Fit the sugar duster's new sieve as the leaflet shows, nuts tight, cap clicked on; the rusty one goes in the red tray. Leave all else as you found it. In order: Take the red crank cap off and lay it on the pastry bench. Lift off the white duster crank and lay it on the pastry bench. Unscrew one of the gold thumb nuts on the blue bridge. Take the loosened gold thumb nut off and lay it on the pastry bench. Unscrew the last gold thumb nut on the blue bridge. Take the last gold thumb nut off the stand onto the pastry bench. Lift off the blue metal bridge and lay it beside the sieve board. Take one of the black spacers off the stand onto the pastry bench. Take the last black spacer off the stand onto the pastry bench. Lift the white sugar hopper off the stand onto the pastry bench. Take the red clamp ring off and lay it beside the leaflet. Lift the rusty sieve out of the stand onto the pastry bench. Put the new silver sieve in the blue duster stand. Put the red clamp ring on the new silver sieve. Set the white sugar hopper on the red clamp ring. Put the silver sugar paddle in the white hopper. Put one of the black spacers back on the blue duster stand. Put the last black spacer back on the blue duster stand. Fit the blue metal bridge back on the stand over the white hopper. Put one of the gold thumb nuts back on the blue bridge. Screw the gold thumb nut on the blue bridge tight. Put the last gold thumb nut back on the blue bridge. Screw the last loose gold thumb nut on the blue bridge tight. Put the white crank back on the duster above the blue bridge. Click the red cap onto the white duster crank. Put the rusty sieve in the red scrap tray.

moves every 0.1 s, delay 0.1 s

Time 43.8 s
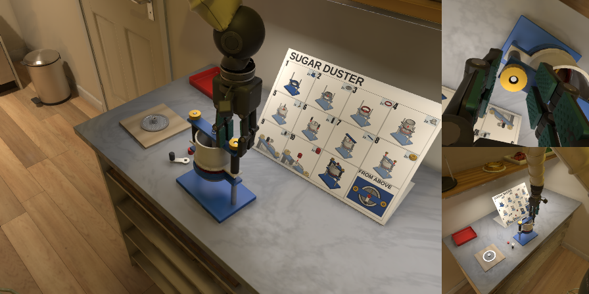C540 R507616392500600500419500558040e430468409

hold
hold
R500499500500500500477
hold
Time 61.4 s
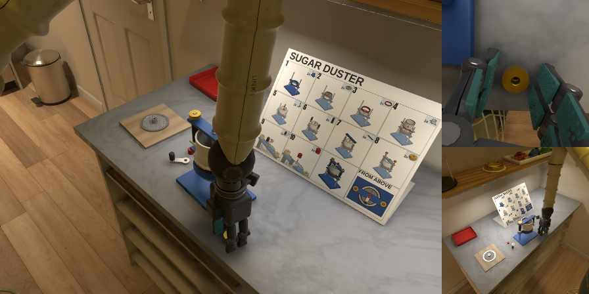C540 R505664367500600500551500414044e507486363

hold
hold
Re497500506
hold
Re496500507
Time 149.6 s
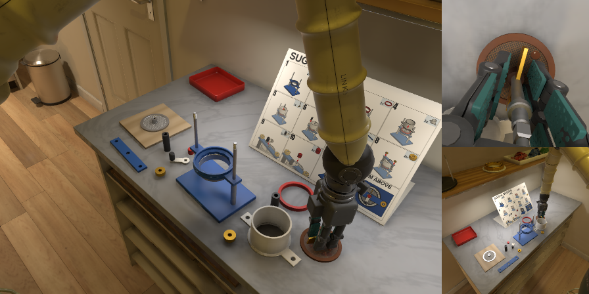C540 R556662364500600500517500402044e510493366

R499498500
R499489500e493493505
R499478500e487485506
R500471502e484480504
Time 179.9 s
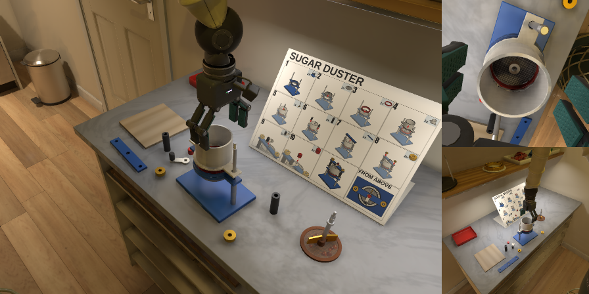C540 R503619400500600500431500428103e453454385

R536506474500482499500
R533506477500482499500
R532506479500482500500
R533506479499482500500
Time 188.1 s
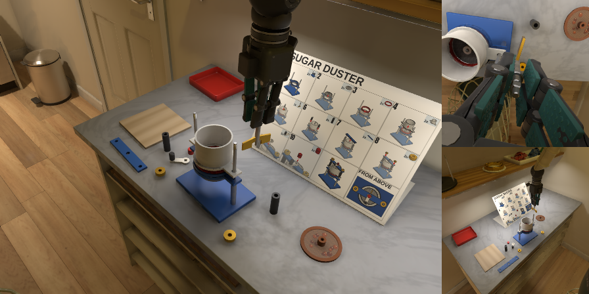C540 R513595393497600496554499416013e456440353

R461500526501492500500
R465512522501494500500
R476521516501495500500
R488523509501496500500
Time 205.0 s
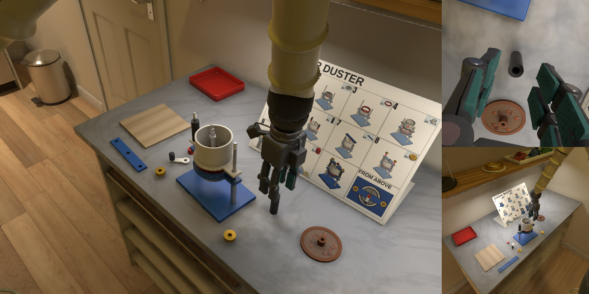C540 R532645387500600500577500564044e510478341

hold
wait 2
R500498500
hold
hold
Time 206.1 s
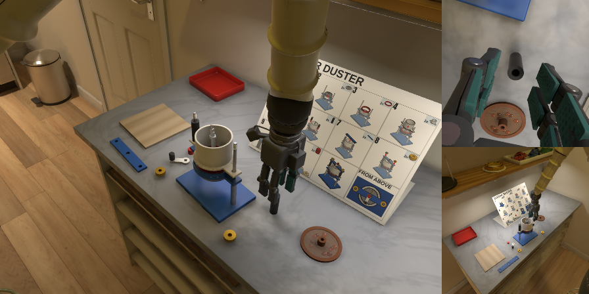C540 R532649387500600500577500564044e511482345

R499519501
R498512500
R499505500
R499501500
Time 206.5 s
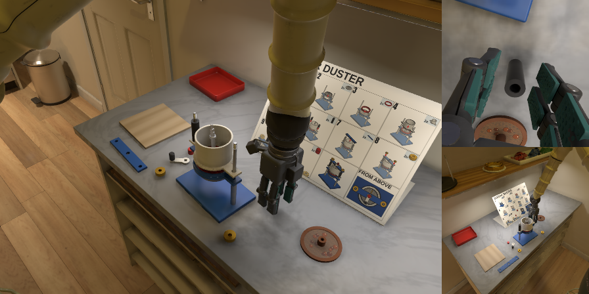C540 R532657387500600500577500564044e513487349

hold
hold
R500499500500500500465
hold
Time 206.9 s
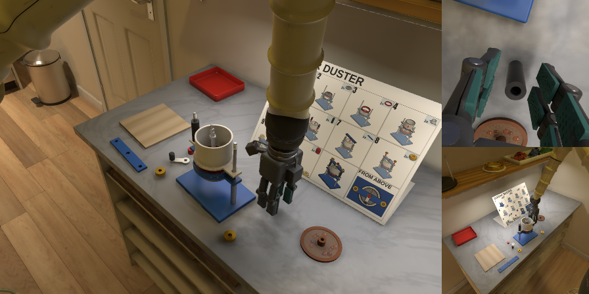C540 R532657387500600500577500564044e513487349

hold
hold
hold
hold
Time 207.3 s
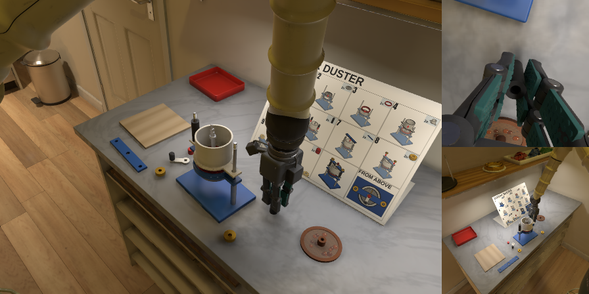C540 R532657387500600500577500564015e513487349

R499499500
R499495500
R500489500
R500481500e497488484
R499476500
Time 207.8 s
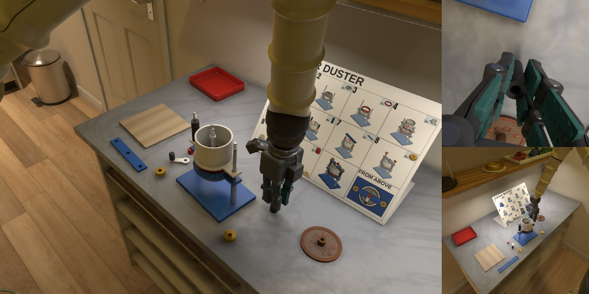C540 R532654387500600500577500564015e512484346

R499476500
R499481500
R499490500
hold
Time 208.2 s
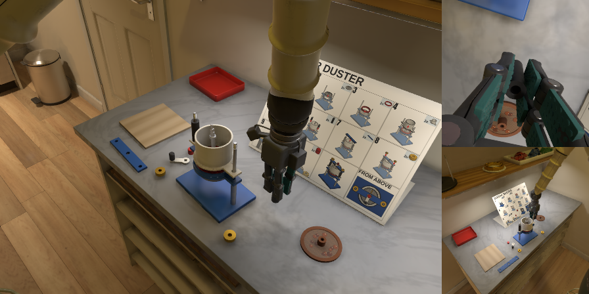C540 R532645387500600500577500564015e510478341

hold
hold
hold
R498486500
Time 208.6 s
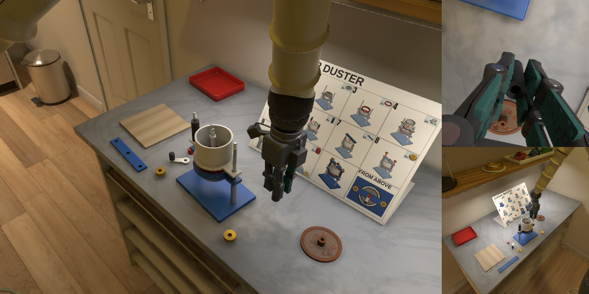C540 R532645387500600500577500564015e510479341

R497471500
R495458501
R492452501
R488451502
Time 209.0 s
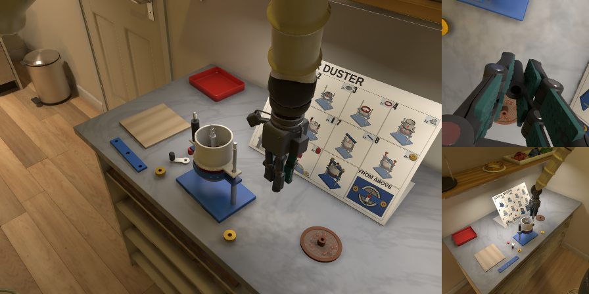C540 R531632387500600500577499564015e503468331

R483452503
R477455504
R471457505e474474481
R465464506
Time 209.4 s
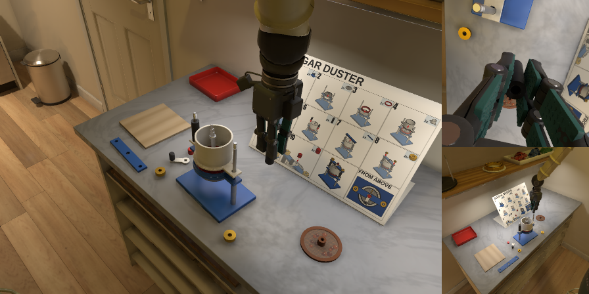C540 R523611389501600500577499564015e491455323

R463472506
R468487506
R477499505
R489504502
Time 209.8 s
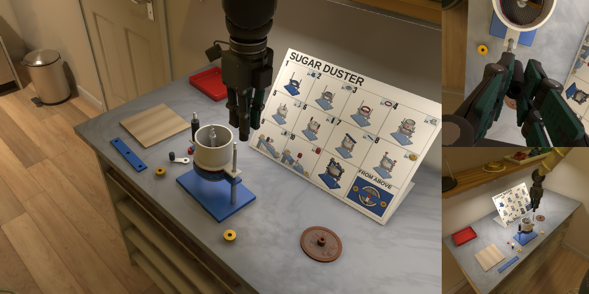C540 R510602391501600500577499564015e483449323

R497502501
hold
hold
R498502500
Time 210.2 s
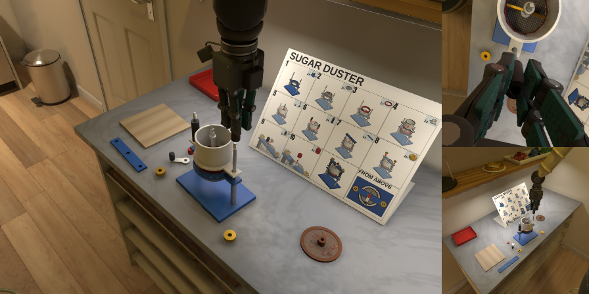C540 R507603391500600500577500564015e483449324

R498505499
R499507499
R500507500
R499508501
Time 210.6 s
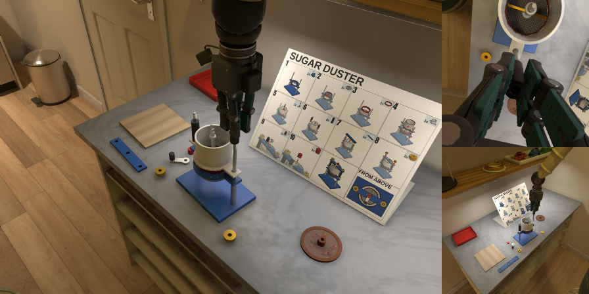C540 R507605391500600500577500564015e484449326

R499511501
R499518501
R499522501
R499524501
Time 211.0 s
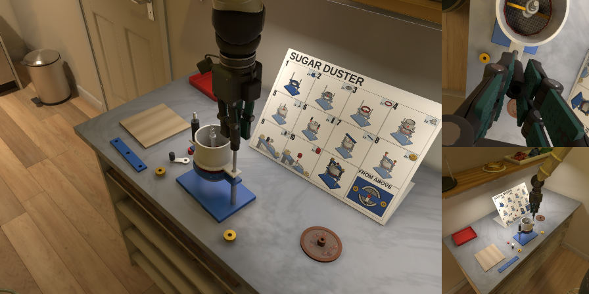C540 R507611391500600499577500564015e486452333

R499524501
R499524501
R499523501
R499517501
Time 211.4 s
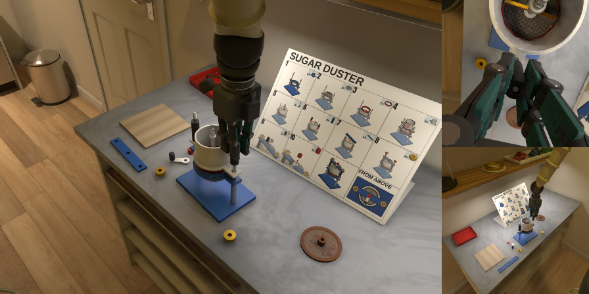C540 R507622391500600500577500564015e490457342

R499510501
hold
hold
hold
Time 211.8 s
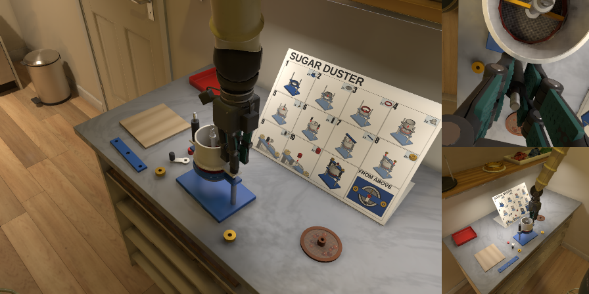C540 R507626391500600500577500564015e491459345

R499499501500500500529
hold
hold
hold
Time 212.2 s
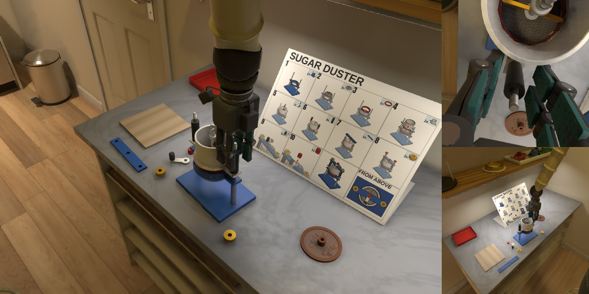C540 R507626392500600500577500564044e491459345

hold
hold
R500495500
R500486500
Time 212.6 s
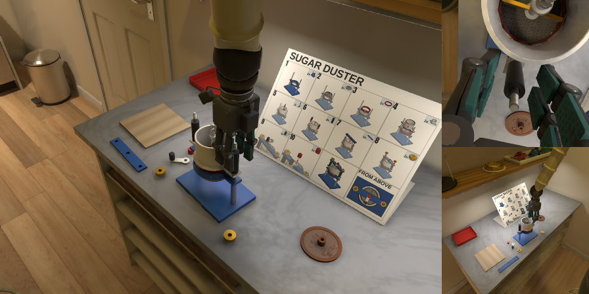C540 R507625392500600500577500564044e490458344

R499478501
R497475501
R491474507e491488482
R483475517e487488491
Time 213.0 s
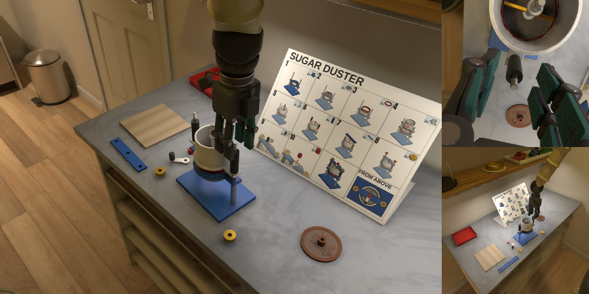C540 R506615393500600500577500564044e487453336

R476477524e483488503
R473480527
R475484524
R482489517
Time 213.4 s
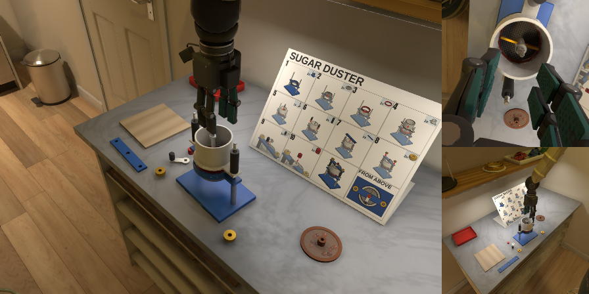C540 R495606404501600499577500564044e479448339

R490493510
R496497505
hold
hold
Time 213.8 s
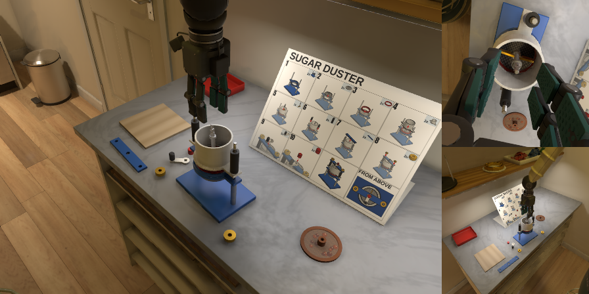C540 R493604406500600500577500564044e477448340

hold
R491497505
R480496511
R467503518
R458513523
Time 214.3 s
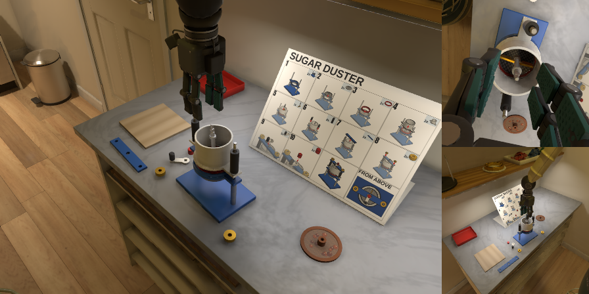C540 R487604410500600500577500564044e473446346

R456520524
R458522523
R459524522
R459526522
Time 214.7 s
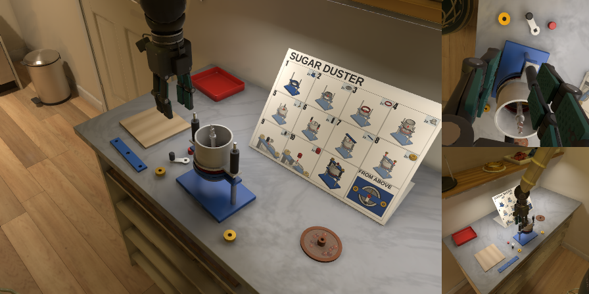C540 R469612420501600499577500564044e463449367

R459529522
R460532522
R462533521
R464534520
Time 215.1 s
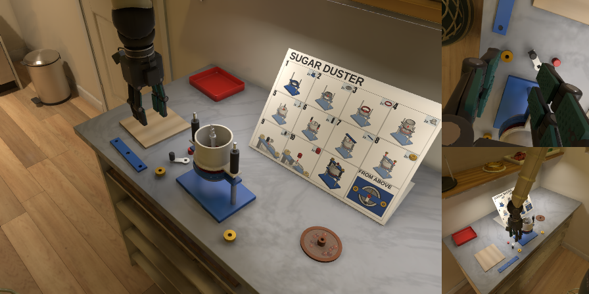C540 R452626430501600499577500564044e451457389

R465537518
R467540517
R471544515
R476545510
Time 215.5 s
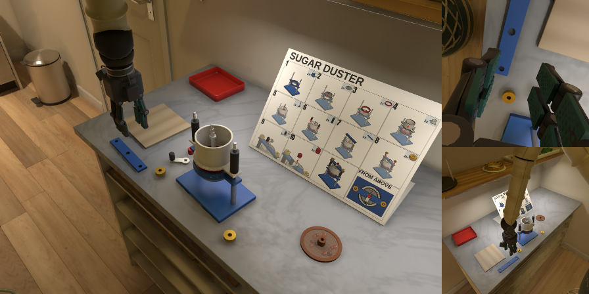C540 R437642438500600499577500564044e438471409

R485538505
R493527502
R498514501
R500505500
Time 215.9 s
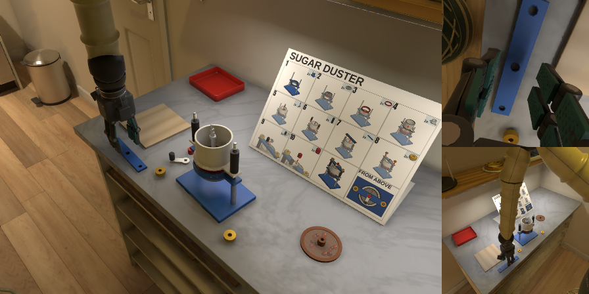C540 R432656440500600499577500564044e433480418

hold
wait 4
R500500499
hold
hold
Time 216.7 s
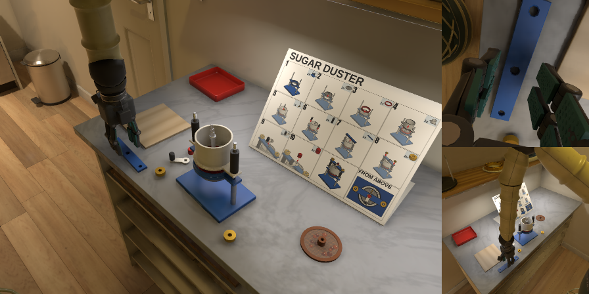C540 R432658440500600500577500564044e433481419

hold
R502507499500499500500
R503514498
R502516498500499500500
R501513499
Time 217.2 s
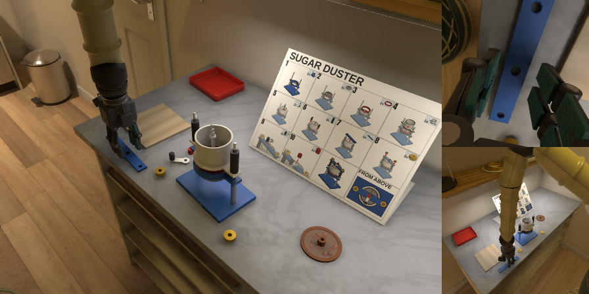C540 R433662439500600500577500564044e433486422

R500507499
hold
R500500500
hold
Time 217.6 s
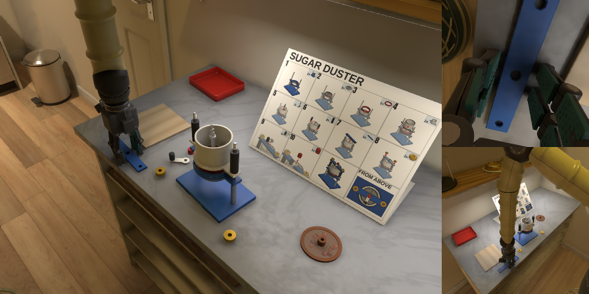C540 R433664439500600500576500565044e433487423

R500500500500500500478
hold
hold
hold
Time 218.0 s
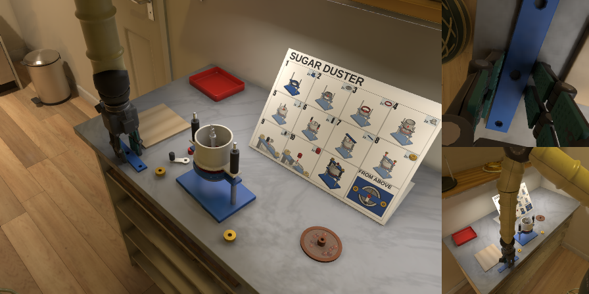C540 R433664439500600500576500565029e433487423

R499499500
R499494500
R500489500500500500490
R499481500
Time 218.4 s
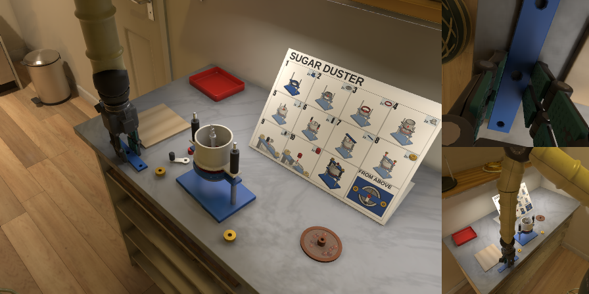C540 R433663439500600500576500565029e433485422

R499476499
R499476499
R499481500
R500490500
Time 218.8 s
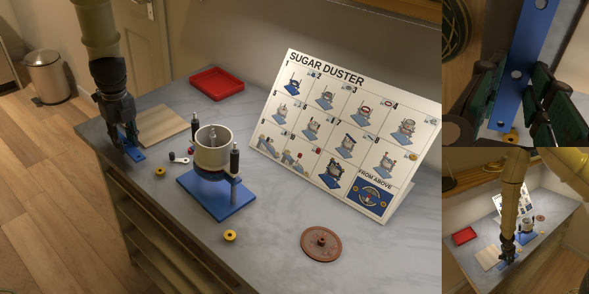C540 R433653439500600500576500565029e434477416

R500497500
hold
hold
R505487497
